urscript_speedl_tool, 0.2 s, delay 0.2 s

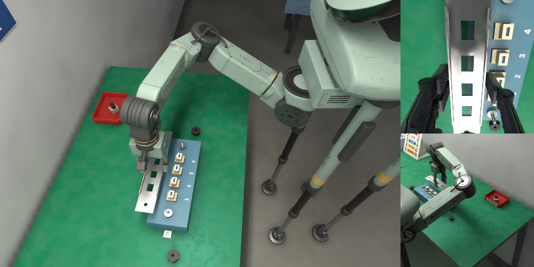R -148 734 408, -1 100 0, 99 1 -13, 52. Base. Camera 857, -1 81 58, 100 2 0

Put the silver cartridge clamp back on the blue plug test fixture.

speedl(in_tool([-0.005, 0.066, 0.034, 0.00, 0.00, 0.00]), a=5)
rq_move(166)
set_base([0.000, 0.000, 0.00])
